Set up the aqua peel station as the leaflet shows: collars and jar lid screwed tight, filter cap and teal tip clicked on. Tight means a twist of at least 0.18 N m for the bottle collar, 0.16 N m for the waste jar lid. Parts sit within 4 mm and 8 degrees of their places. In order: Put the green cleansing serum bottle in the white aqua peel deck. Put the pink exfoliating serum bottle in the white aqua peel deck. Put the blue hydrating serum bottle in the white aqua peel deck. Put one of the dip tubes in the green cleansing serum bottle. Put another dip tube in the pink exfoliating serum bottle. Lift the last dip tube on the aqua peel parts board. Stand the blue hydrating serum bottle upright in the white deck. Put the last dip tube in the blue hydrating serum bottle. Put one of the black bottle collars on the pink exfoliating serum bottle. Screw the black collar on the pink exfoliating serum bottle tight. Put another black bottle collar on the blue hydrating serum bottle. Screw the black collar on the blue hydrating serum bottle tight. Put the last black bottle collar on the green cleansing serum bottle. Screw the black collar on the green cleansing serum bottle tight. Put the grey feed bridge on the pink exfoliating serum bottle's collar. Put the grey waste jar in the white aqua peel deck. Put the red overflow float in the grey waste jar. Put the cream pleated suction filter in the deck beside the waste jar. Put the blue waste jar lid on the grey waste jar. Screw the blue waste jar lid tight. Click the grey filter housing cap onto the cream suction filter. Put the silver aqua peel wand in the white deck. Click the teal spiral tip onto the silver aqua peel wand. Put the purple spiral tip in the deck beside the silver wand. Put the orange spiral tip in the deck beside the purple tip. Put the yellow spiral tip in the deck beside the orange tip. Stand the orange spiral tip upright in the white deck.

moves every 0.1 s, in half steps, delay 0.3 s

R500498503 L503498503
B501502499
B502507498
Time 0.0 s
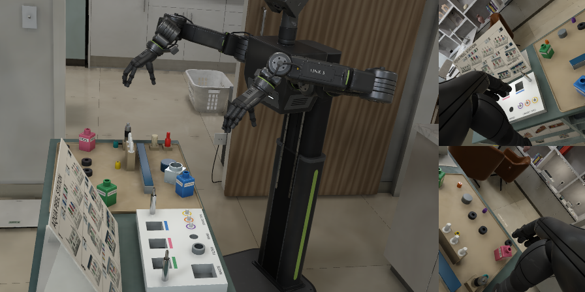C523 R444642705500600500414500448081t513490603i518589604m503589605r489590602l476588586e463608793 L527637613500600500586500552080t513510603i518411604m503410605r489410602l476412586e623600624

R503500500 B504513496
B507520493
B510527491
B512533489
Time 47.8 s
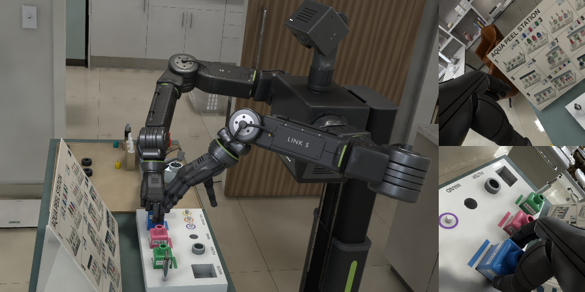C523 R475690568494599515521516404039t513511604i520563605m505562605r492536547l482535543e482614651 L498637494500600500597500523080t513510603i518411604m503410605r489410602l476412586e592600475

R501512501
R503520503500498500500e500510494
R504522501e500510492
R504520501
R504514501
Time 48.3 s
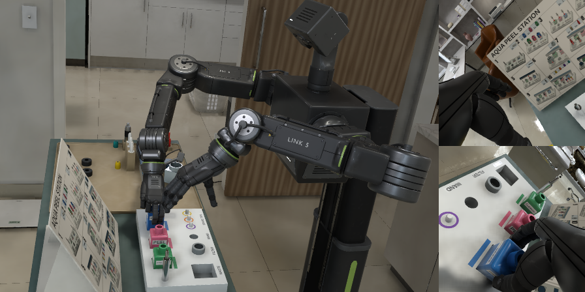C523 R475692568494599515521516404039t513511604i520562605m505562605r492536547l482535543e482615651 L498637494500600500597500523080t513510603i518411604m503410605r489410602l476412586e592600475

R504508501
hold
hold
R503500503t502524496i499488498m500488496
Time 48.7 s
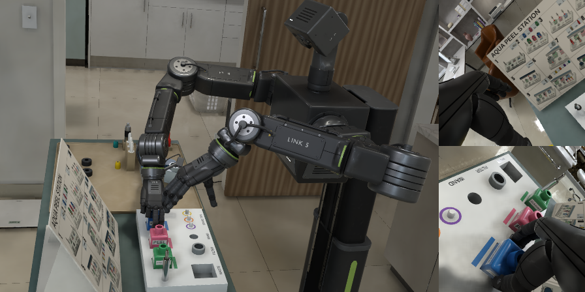C523 R476695568494599515522516404039t513510604i520562605m505562605r492536547l482535543e482616650 L498637494500600500597500523080t513510603i518411604m503410605r489410602l476412586e592600475

Rt501508500i500496500m500496499
Rt500499500i500501500m500501500
R503498506t500499500i500501500
R503484506t500499500i500502500m500502500
R502464504t500508500i500497500m500498500r500498508l501497507
R502436504t501520498i499491499m500492498r500498507l501498505
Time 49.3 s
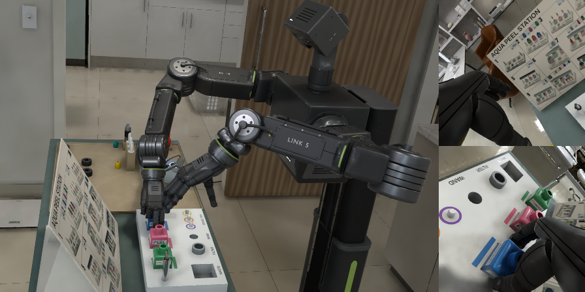C523 R476695568494599515522516404043t512508604i520564605m505563605r492536547l482535543e482616650 L498637494500600500597500523080t513510603i518411604m503410605r489410602l476412586e592600475

R502414507t502529494i498486497m499487496r500500503l500499502e505454518
R493408523499506499500t503531492i498484496m499485495r500500498l500500498e507450534
R479414543496512499500t502529492i499483496m499484495e509456552
R462432571496518499500t502526494i499485497m500486496r500500498l501501498e513468577
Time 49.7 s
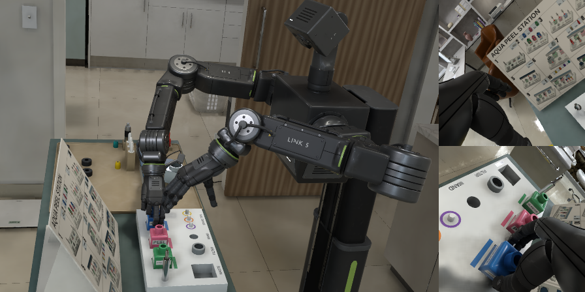C523 R476688569494599515522516404040t513511605i520564606m505564605r492534553l482533548e482612652 L498637494500600500597500523080t513510603i518411604m503410605r489410602l476412586e592600475

R449448597496520499500t501522495i499488497m500489497r500500498l501501498e517484594
R444464612496524499500t501517497i499491498m500492498r500500498e523492602
R443476621497524497500t499511499i499491499m500492499r500501498l500500498e527504604
R448496637498524496500t499502500m500490498e533512603
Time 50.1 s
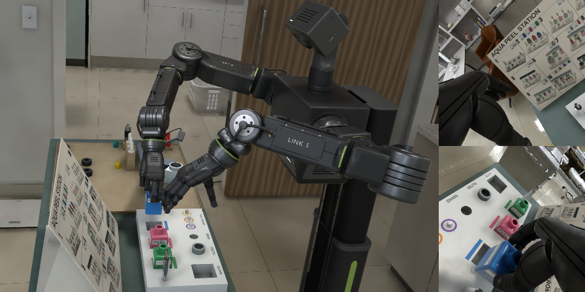C523 R471674577496599513514514402039t513512605i520563605m505563605r492534550l482534545e485605665 L498637494500600500597500523080t513510603i518411604m503410605r489410602l476412586e592600475

R456510646500522497500t499490502i501488500m501499500r500499504l501498504e539518600
R464512640500522497500i504486500r500499504l500499504e541518589
R460498624497522500500t500493501i502500500e543516580
R457500615497522500500r500500502l500500502e544518573
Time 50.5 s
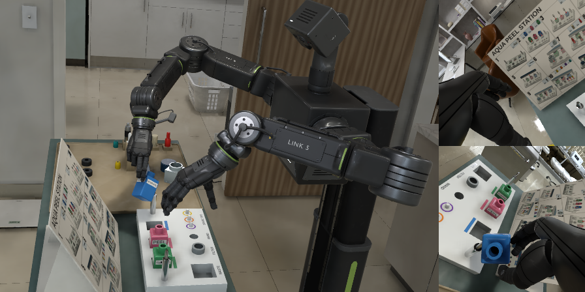C523 R461670596499600509499509400026t513524603i517566605m505558604r492535548l482534543e491606684 L498638493500600501597500523080t513510603i518411604m503410605r489410602l476412586e592600475

R453504620497522500500i501502500e547522570
R456506628497524500500r500500502e548518563
R461504635497524500500l500500501
R469502634497524500500r500500502
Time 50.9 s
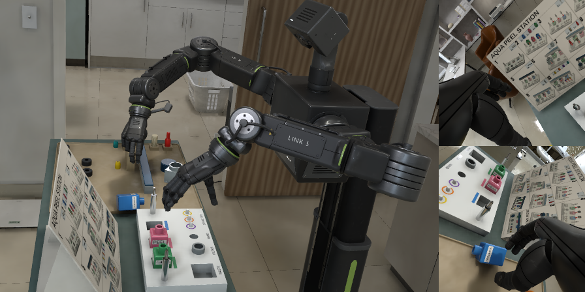C523 R454670618500600506486506401035t513515605i520562605m505563605r492534553l482532548e499609698 L498637494500600500597500523080t513510603i518411604m503410605r489410602l476412586e592600475

R473500633496524502500
R480504631496524502500l500501501
R486508628496524502500
R490514615497522500500
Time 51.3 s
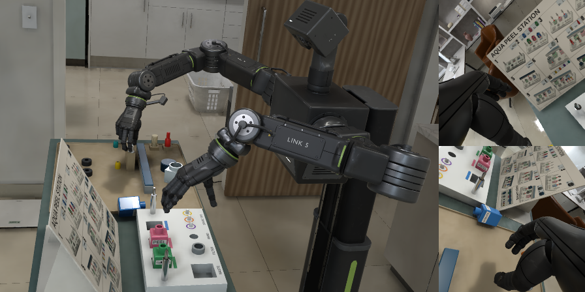C523 R447671641501600504472504404036t513515605i520563605m505563605r492533555l482532549e509613709 L498637494500600500597500523080t513510603i518411604m503410605r489410602l476412586e592600475

R493518594497518500500e535512524
R499526561497512500500e520506513
R503528532499508501500
R506520511
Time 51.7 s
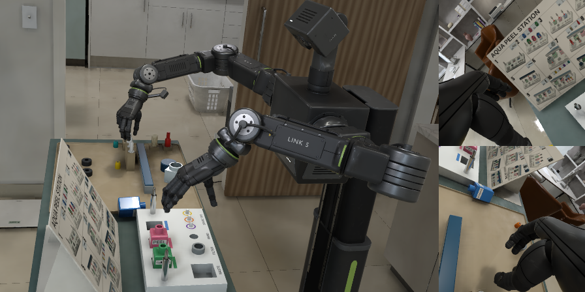C523 R444673663500600501459501409036t513515605i520563605m505563605r492533556l482533550e518617716 L498637494500600500597500523080t513510603i518411604m503410605r489410602l476412586e592600475

hold
R503502500
hold
hold
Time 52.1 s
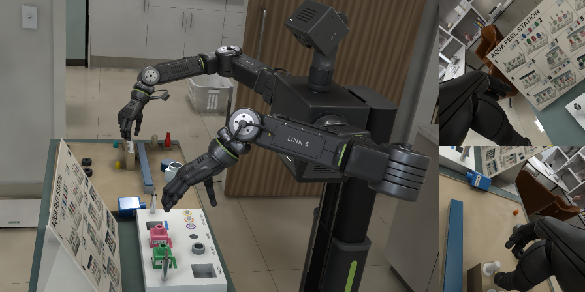C523 R444677669500600499454499411036t513515605i520563605m505563605r492533556l482533550e520618717 L498637494500600500597500523080t513510603i518411604m503410605r489410602l476412586e592600475

hold
hold
R503498497
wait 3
R503508500
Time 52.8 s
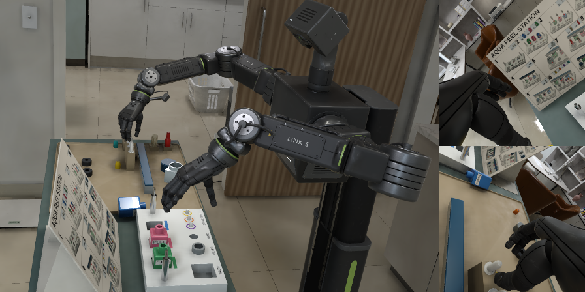C523 R444677668500600500454500411036t513515605i520563605m505563605r492533556l482533550e520618717 L498637494500600500597500523080t513510603i518411604m503410605r489410602l476412586e592600475

R501518501
R501528501501500499500
R500534500
R500534500
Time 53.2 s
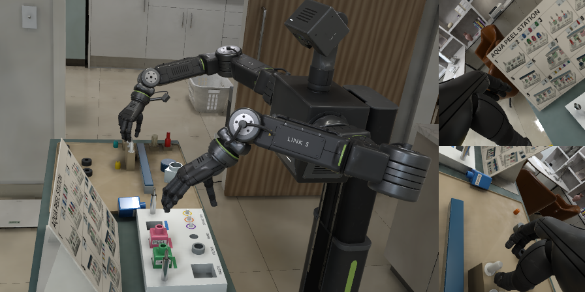C523 R444679668500600500454500411036t513515605i520563605m505563605r492533556l482533550e519618717 L498637494500600500597500523080t513510603i518411604m503410605r489410602l476412586e592600475

R503528500
R503516500
hold
hold
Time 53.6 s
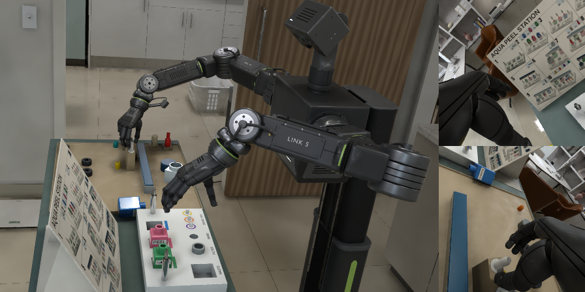C523 R444684668501600500454500411036t513515605i520563605m505563605r492533556l482533550e518619716 L498637494500600500597500523080t513510603i518411604m503410605r489410602l476412586e592600475

Rt500503500i500498500m500497500
Rt500506500i500495500m500495500
Rm500495500
Rt500505500i500496500m500495500
Rt500505500i500496500m500495500
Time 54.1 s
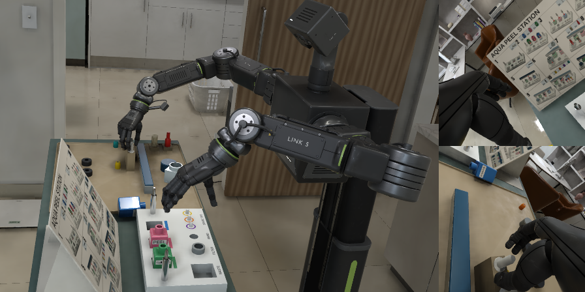C523 R444685668501600500454500411033t513516605i520562605m505562605r492533556l482533550e518619716 L498637494500600500597500523080t513510603i518411604m503410605r489410602l476412586e592600475

Rt500505500i500496500m500495500
Rt500505500i500496500m500495500
Rt500505500i500496500m500495500
Rt500505500i500496500m500495500
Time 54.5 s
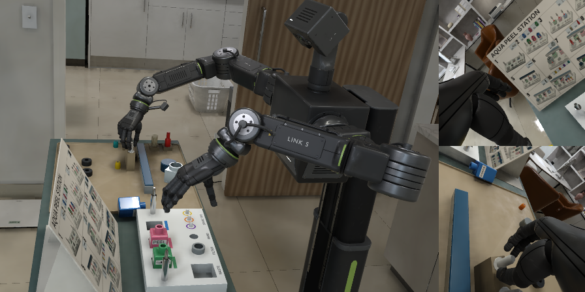C523 R444685668501600500454500411020t513523605i520556605m505555605r492533556l482533550e518619716 L498637494500600500597500523080t513510603i518411604m503410605r489410602l476412586e592600475

Rt500505500i500495500m500495500
Rt500505500i500495500m500494500
Rt500500499i500495500m500499499
R503498500i500495500
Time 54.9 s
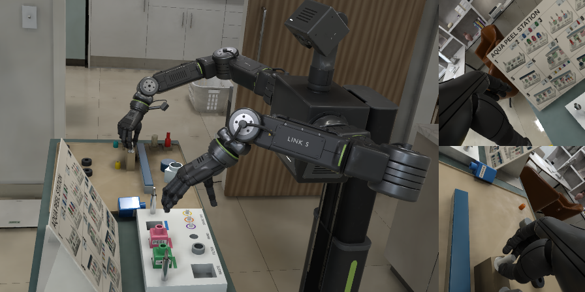C523 R444685668501600500454500411009t513529605i520551605m505549606r492533556l482533550e518619716 L498637494500600500597500523080t513510603i518411604m503410605r489410602l476412586e592600475

R504488501
R504472501t500509498i499499499m500496499r500500499
R504450501t500510498m500495499r500500498l500500498
R504436501r500500497
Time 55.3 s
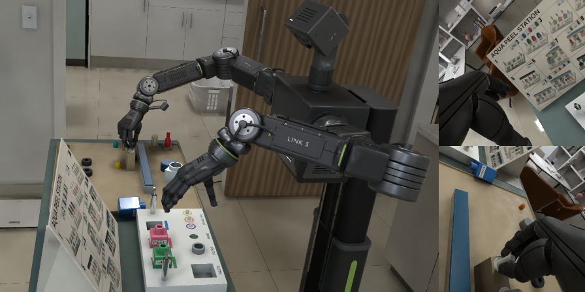C523 R444685668501600500454500411007t513528605i520546606m506548605r492533556l482533550e518619716 L498637494500600500597500523080t513510603i518411604m503410605r489410602l476412586e592600475

R501426501t500507498i499497499l500500498
R500428500m499495498r500500498l500500498
R501436499r500500498
R504450498
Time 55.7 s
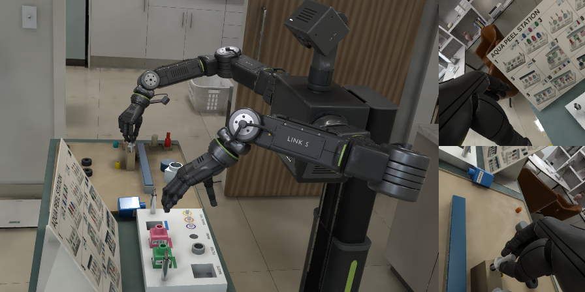C523 R444677668500600500454500411005t513530605i520548605m506548606r492533553l482533548e520618717 L498637494500600500597500523080t513510603i518411604m503410605r489410602l476412586e592600475

R504468498r500501499l500501499
hold
Rr499501499l500501499
Rt500508498
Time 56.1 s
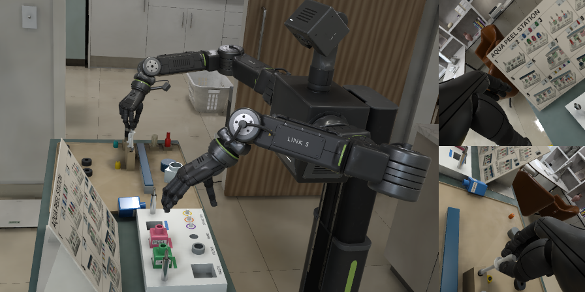C523 R444666668500600500454500411005t513530605i520547605m505547606r492533551l482533547e521616718 L498637494500600500597500523080t513510603i518411604m503410605r489410602l476412586e592600475

Rr500501499
R504498498m500495498
R505496483l501500499
R504492463r500500499e487488491
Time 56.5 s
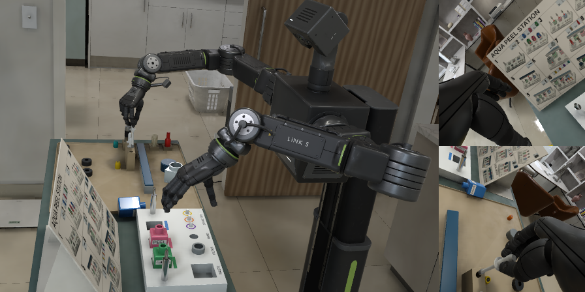C523 R444665668500600500454500411005t513530605i520547605m505547606r491535550l482535546e521616718 L498637494500600500597500523080t513510603i518411604m503410605r489410602l476412586e592600475

R508490435e478484485
R513490409499500501500e475482483
R522488390i499496499e471480479
R527488378t500509497m500494497
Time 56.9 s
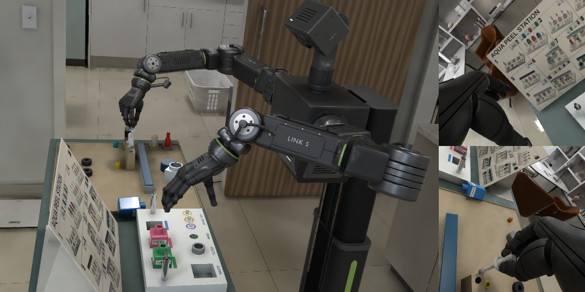C523 R444665663501600500454501411005t513530605i520547605m505548606r492535549l482535545e519615717 L498637494500600500597500523080t513510603i518411604m503410605r489410602l476412586e592600475

R528490374r500501499l500500499
R528494374499500501500
R528492371
R531492368e443468440
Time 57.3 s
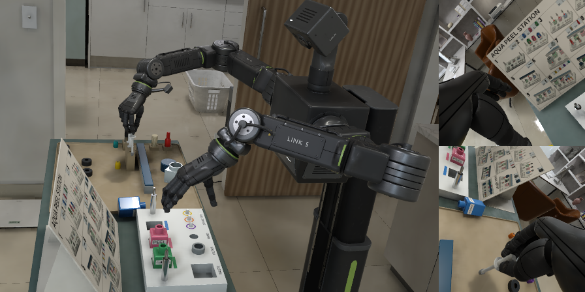C523 R448663642500600500454500411004t513530605i520547606m506547606r492535549l482535544e513611712 L498637494500600500597500523080t513510603i518411604m503410605r489410602l476412586e592600475

R534490368e443462432
R537490371499500501500e444460422
R534492374e445466415
R531494377e448470409
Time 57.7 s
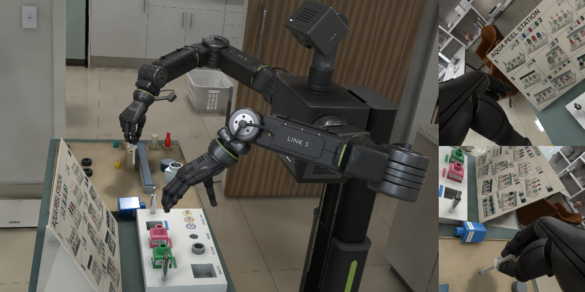C523 R453662619500600500454500411004t513530605i519547606m506547606r492536548l482535544e503606702 L498637494500600500597500523080t513510603i518411604m503410605r489410602l476412586e592600475

R533494378e453472406
R537492379e459474403
R538488381e464476400
R538486381497500503500e470478397
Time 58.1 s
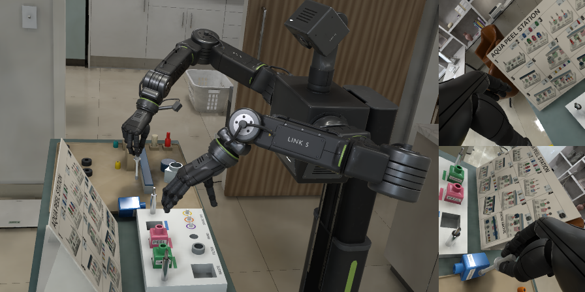C523 R458661597499600501454500411004t513530605i519547606m506547606r492536548l482535544e494600686 L498637494500600500597500523080t513510603i518411604m503410605r489410602l476412586e592600475

R538486381e475484394
R538488381e482486389
R541490383e489488387
R543492385
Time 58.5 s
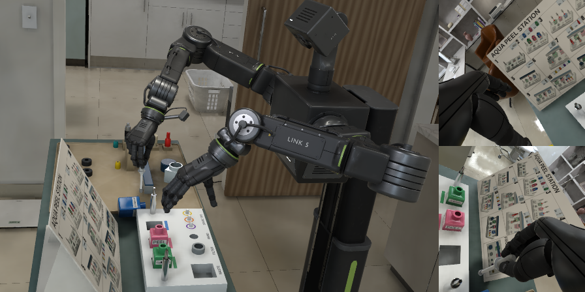C523 R464659576498600500454499411004t513530605i519547606m506547606r492536548l482535544e488595668 L498637494500600500597500523080t513510603i518411604m503410605r489410602l476412586e592600475

R547494386
R550498386
R553500386e515504383
R553502389
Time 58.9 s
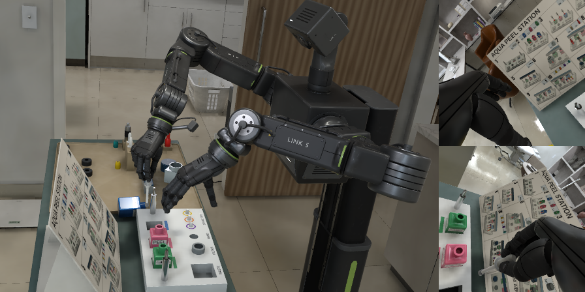C523 R472658555498600500454499411004t513530605i519547606m506547606r492536548l482535544e487594648 L498637494500600500597500523080t513510603i518411604m503410605r489410602l476412586e592600475

R551506400497502503500
R547510419e515536419
R533518446e505546447
R519524474499500501500e497546470
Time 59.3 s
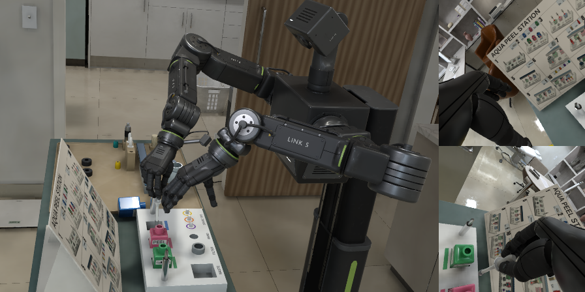C523 R481658535498600500454499411004t513530605i519547606m506547606r492536548l482535544e490595629 L498637494500600500597500523080t513510603i518411604m503410605r489410602l476412586e592600475

R508520491
hold
hold
hold
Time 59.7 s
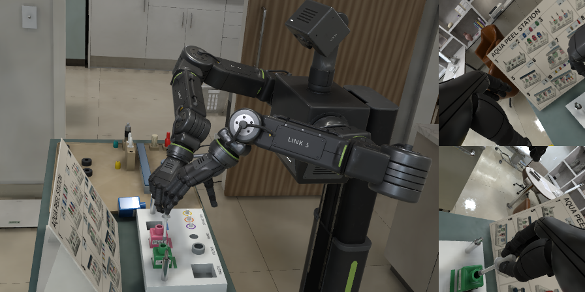C523 R485662527497600500454499411004t513530605i519547606m506547606r492536548l482535544e490601622 L498637494500600500597500523080t513510603i518411604m503410605r489410602l476412586e592599475

hold
R500498503
R499500504
R497504506e496514502
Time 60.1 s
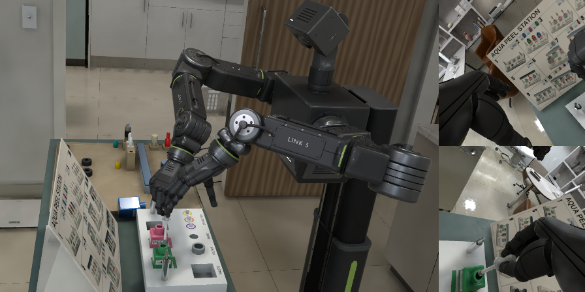C523 R485662527497600499454498411004t513530605i519547606m506547606r492536548l482535544e490602622 L498637494500600500597500523080t513510603i518411604m503410605r489410602l476412586e592600475

R497506506499500501500e493522505
R499506507e492526506
R500506506497500500500e492528506
R500508506e493526505
R500510506e494524503
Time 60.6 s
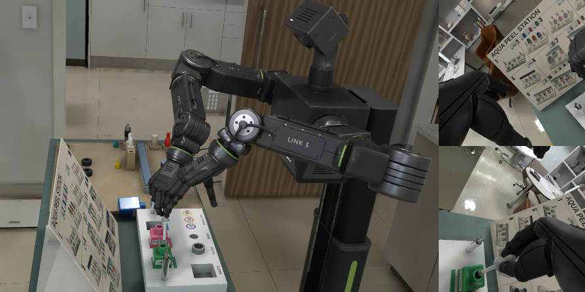C523 R484663527497600499454498411004t513530605i519547606m506547606r492536548l482535544e489605623 L498637494500600500597500523080t513510603i518411604m503410605r489410602l476412586e592600475

R502510504e496526499
R503508503e496530499
R503508503e497526497
R502510504e497526497
